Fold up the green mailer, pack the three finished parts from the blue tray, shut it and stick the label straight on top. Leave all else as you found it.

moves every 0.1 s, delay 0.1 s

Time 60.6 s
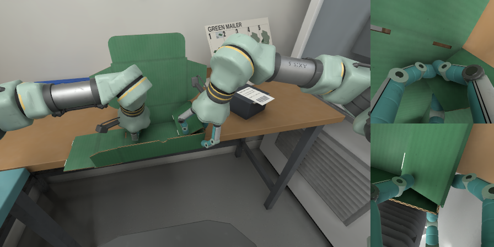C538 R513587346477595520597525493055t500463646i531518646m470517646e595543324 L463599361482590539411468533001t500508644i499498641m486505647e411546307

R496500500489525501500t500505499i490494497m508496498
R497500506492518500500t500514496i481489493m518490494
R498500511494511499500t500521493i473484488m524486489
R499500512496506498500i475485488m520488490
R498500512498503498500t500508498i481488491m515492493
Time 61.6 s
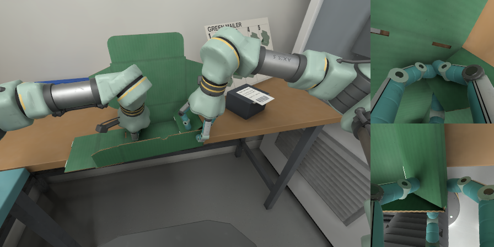C538 R513587349482598513591521464039t500469645i523517644m480513643e590542326 L462599362481590539411467533001t500508644i499498641m486505647e411546307

Rt500499500i499497499m500499500
Rt500503499i498496499m502498499
Rt500505499i496494499m503497499
Ri495493498m504496499
R499501500t500511497i486488494m512492495
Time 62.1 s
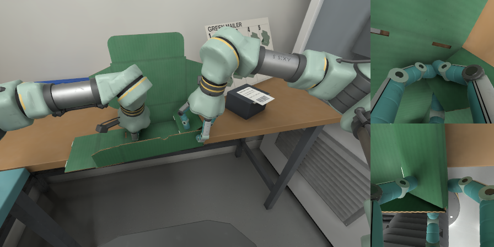C538 R512587349482598513591521464039t500470645i523517645m480513643e590542326 L463599361481590539411467533001t500508644i499498641m486505647e411546307

R499503501501499499500t500515494i480485489m518488490
R500506502502498498500i479485489
R501508503502497497500t500514495i474482486m522489488
R502510503502497496500t500509498m519493490
R503514503502497497500t500506499i476485488m520495491
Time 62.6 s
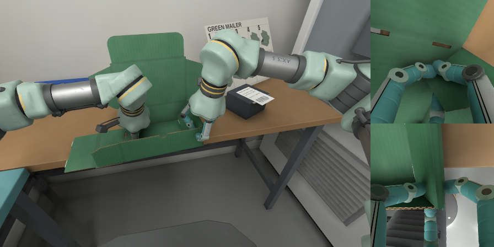C538 R514588350485598515592519466020t500484641i519511642m484504640e590542326 L462599362481590539411467532001t500508644i499498641m486505647e410546308

R502516503i476487488m522497490
R501516503i479489489m522497490
Rt500506497i483489490m516494492
R498509504i485489491m514493493
hold
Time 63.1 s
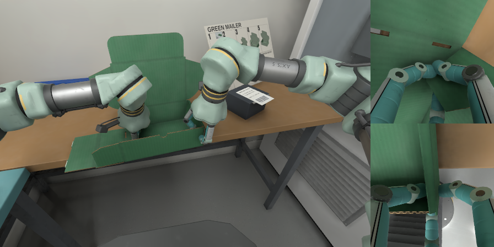C538 R516591350486598515593518467011t500487640i512509641m489505639e591543326 L462599362481590539411467532001t500508644i499498641m486505647e410546308

Rt500504498
hold
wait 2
R496507504502499496500
R496509503503499492500
R496510503504499488500i487490492
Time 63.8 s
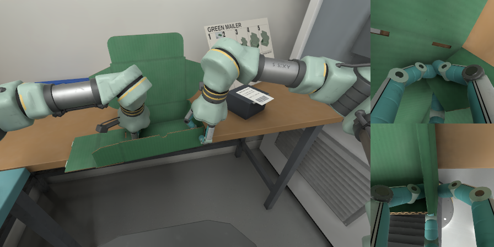C538 R516592350487598516593517467010t500488640i511509641m488505639e590543326 L462599362481590539411467532001t500508644i499498641m486505647e410546308

R496511503504500487500
R497510502504500487500t500502499
R497509502504499488500
R497508502503499491500
R497506503
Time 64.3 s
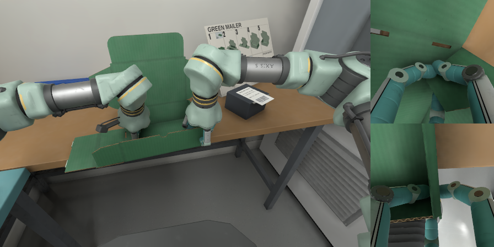C538 R516594350505598520595502467007t500489639i510508640m490504639e581537328 L462599362481590539411467532001t500508644i499498641m486505647e411546308

hold
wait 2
Rt500500501i490492494m509496496
Rt500499501i492493495m508497497
R497503503t500498501i493493496m507497498
R497500503t500498501i494494497m506498499
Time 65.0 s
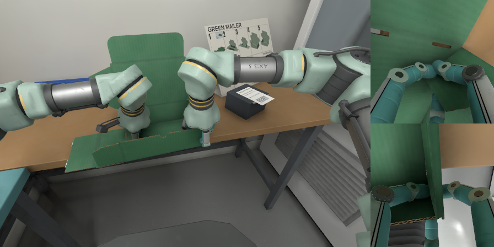C538 R516594350508597521595499467007t500488640i510508640m490504639e581536328 L462599362481590539411467532001t500508644i499498641m486505647e411546308

R496499503t500498501i495494498m504498499
R496499503i496494497
Rt500501499i494493496m505497497
Rt500503498i492491494m507495495
Rt500505497i490489492m510493493
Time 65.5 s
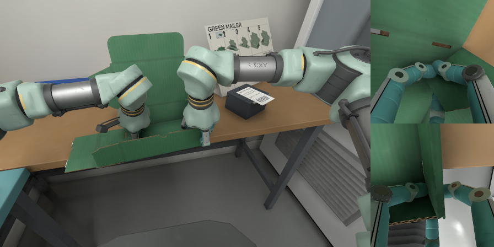C538 R516594349508597521595499467010t500486641i510509641m490505640e580536328 L462599362481590539411467532001t500508644i499498641m486505647e411546307

Rt500505497i489488492m510492493
Rt500510496i485486490m515490491
Rt500509497m515490491
Rt500507498
Rt500504498i489490493m511493493
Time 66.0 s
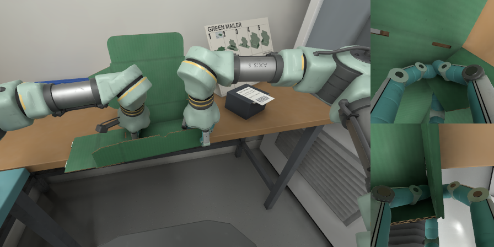C538 R516594349508597521595499467005t500490640i509508641m491504640e580536328 L462599362481590539411467532001t500508644i498498641m486505647e411546307

Rt500501499i497497498m503498498
Rt500499499i501500500m499500500
R496501502t500497500i502501500m498501500
Rt500497500i502500500m498501500
Ri501499499
Rt500499500m499499499
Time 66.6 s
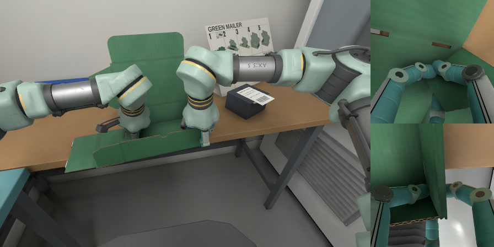C538 R516594349508597521595499468013t500487640i512512642m488507641e580536328 L463599362481590539411468533001t500508644i498498641m486505647e411546307

Ri500497499
Ri500497499
Ri500496499
Rm501498499
Ri499496498
Rt500500499i499496498
Ri499495498
hold
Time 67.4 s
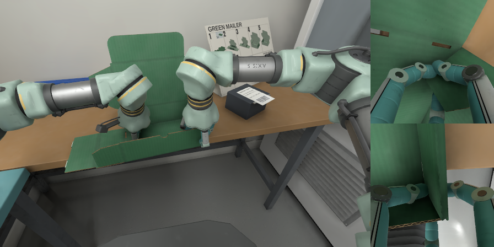C538 R516594349508597521595499468014t500486639i513511641m487507640e580536328 L463599362481590539411467533001t500508644i498498641m486505647e411546307

Ri498495499m501498500
hold
R499499502498501500500
R498499502493503500500t500501500i498495498m502498499
R498499503486507499500
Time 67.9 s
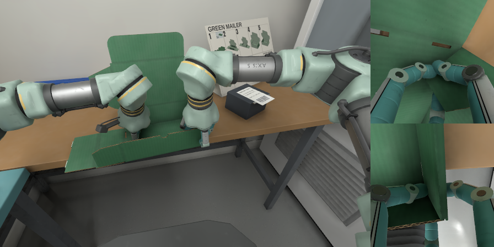C538 R516594350508598519594498466014t500486639i513510642m487506641e580536328 L463599362481590539411467532001t500508644i498498641m486505647e411546307

R499499503479511498500i498495498
R499499503474514497500i497495498
R499499503471515498500
R499499503469515498500m503498498
R500499503469515498500t500501501
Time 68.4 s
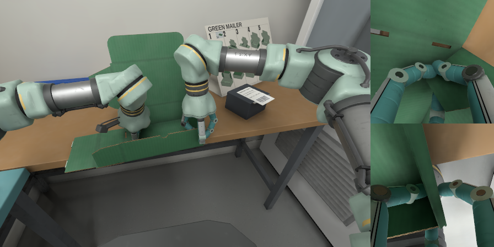C538 R516594349512598486587483454014t500486639i513509641m487506641e574537330 L463599362481590539411467533001t500508644i498498641m486505647e411546307

R500499503473514498500
R499499502479512499500t500497502i501500501m499500501
R499499501486508499500t500495504i498498501m503499501
R500500501t500503500i488493495m513493494
R500502501t500506498i487493494
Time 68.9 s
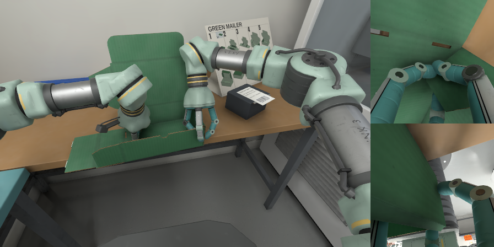C538 R516593349508588453578465448015t500483643i514507643m487507643e564539331 L463599361481590539411467533001t500508644i498498641m486505647e411546307

R500504502t500509496i487494493m512492493
R500506502t500508496i486493492m513491492
R500509502t500509495i484491490m516490489
R500511501500500500500i484490490m517488488
R500512501
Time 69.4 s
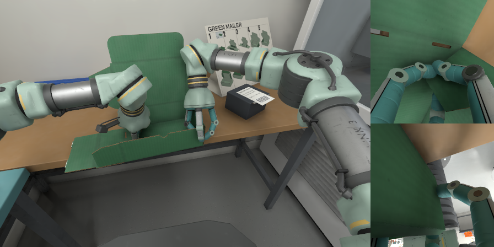C538 R516595350508587452578465448009t500489640i510508640m489508642e564540332 L463599362481590539411467532001t500508644i498498641m486505647e411546307

R500512501i486489492
R500512501i485489491m517489488
Rt500505498
hold
hold
R500513500
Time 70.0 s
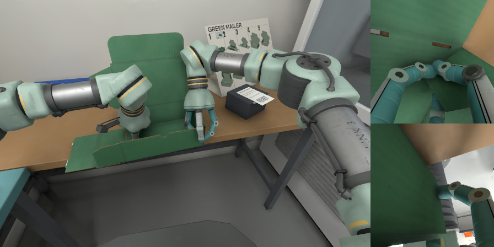C538 R516595350508587452578465449008t500490639i509509640m490509642e564540332 L463599362481590539411467533001t500508644i498498641m486505647e411546308

R500515500
R500517500
R500516501
R500515501
hold
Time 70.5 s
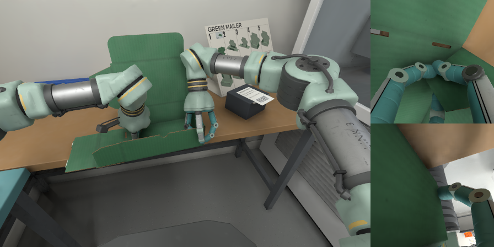C538 R516597350508587452578465448008t500490639i508511640m492509641e564541333 L462599362481590539411467533001t500508644i498498641m486505647e411546308

hold
R500511502498501499500t500503499i488487492m512488491
R500512503496502499500t500501501i490488494m510489493
R499512503495502499500t500500501i492489495m508490494
R499512504495502499500t500499501i493489496m507491494
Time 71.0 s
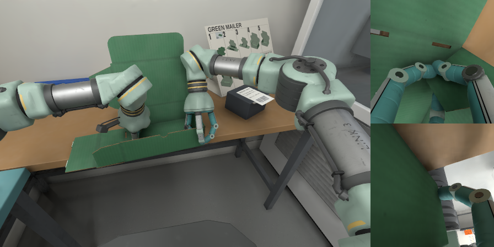C538 R516598350508586450577463449008t500490640i508511640m492510642e563542333 L462599362481590539411467533001t500508644i498498641m486505647e411546308

R499510504494502499500m507491495
R499511505494502499500t500499501i494490497m507491495
Rm506491496
Rt500498502i494490497
hold
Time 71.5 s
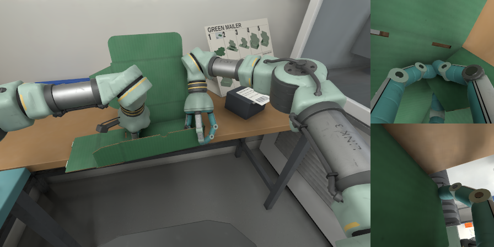C538 R516599351506583445577461449010t500490639i509512641m491511642e560543334 L462599363481590539411467532001t500508644i498498641m486506647e411547308

R499510503i494490496
hold
Ri494490496
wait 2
R499512502495501498500
R499513502493501497500
R500514502491501497500
R500515502490501497500
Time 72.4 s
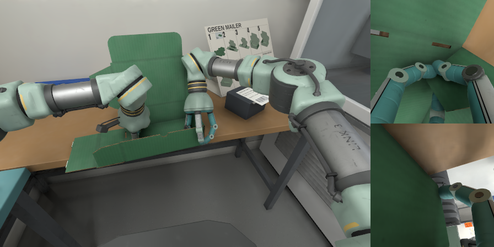C538 R516599351506583444577460450011t500490639i510512642m490512641e559543334 L462599363481590539411467532001t500508644i498498641m486506647e411547308

R500516502489501496500
R501517502488501496500m506490496
hold
hold
hold
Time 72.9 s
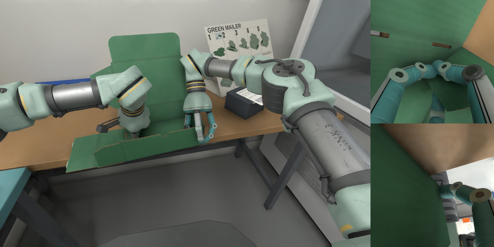C538 R515598352507581441577458452012t500490640i511512642m490513641e555543335 L462599363481590540411467532001t500508644i498498641m486506647e411547309

hold
R501518499
R501517499t500496501i494491496m505490497
R500517500t500495503i496492498m503491499
Rt500496502i497495498m502495499
R500517500490501496500t500499501i499498500m501498500
R500517499t500499500i499499500m501499499
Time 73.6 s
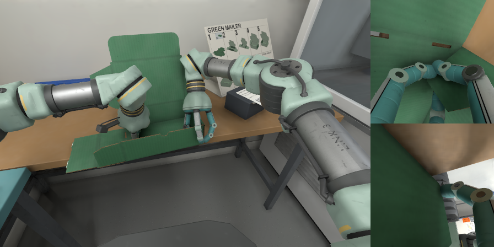C538 R515598353507580441577458452016t500490640i513514643m488516642e554543334 L462599363481590540411467532001t500508644i498498641m486506647e411547309

Rt500498500i500499499m500498499
Rt500496501i501499500m499498500
Ri501499499m499497500
Rt500495502
Rt500495502i500497499m500495499
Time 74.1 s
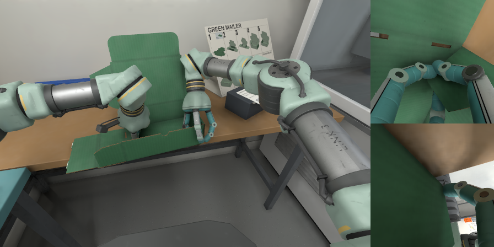C538 R514599353506581441576459451022t500489639i515517643m486519642e554544334 L462599363481590540411467532001t500508644i498498641m486506647e411547309

Rt500494502
Rt500494503m500494499
Rt500493504i498497499m500494500
R503514496492498496500i498496499m500494500
R503511498495497496500t500492504m501494500
R504505500500496498500i498496498
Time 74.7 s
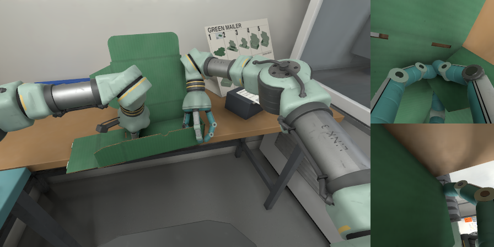C538 R514598353506581441577459451021t500488639i516516643m485516642e554544334 L462599363481590539411467532001t500508644i498498641m486506647e411547308

R504498502508494500500t500491504
R504493502517492504500t500491505i497497499m502495499
R503490499524491508500i498498499m503496499e546493496
R503490497529491511500i499501500m504498498e555499494
R502490496531491513500i501502500
